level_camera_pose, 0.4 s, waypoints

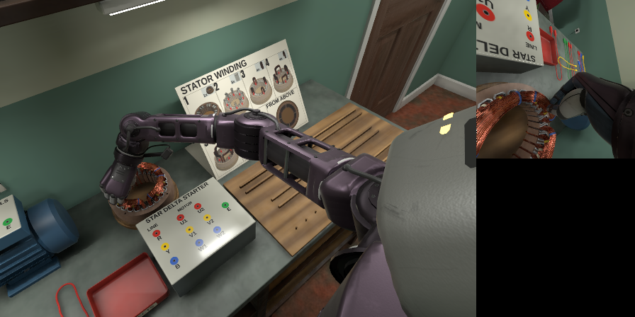R -313 566 390, -36 92 14, -25 5 -97, 0, tips 13 32 104, 13 47 105, 6 37 63, -8 34 56, -18 33 50. Base. Camera 674, -3 74 67, 100 4 0
R422642347464592514475505403000t500500500i500500500m500500500r500500500l500500500 B500500500

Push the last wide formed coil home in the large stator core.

R422644348m499500500
